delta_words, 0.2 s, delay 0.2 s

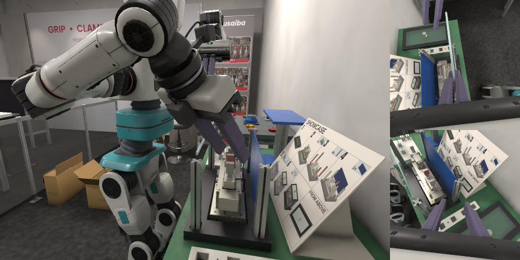R 70 139 380, 48 77 42, 65 0 -76, 48. L 36 44 652, -9 87 -49, -98 0 19, 4. Base. Camera 1223, 0 25 97, 100 0 0

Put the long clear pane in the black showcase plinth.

R right 0 L right 1 down 14 away 1 close 4 B500500500
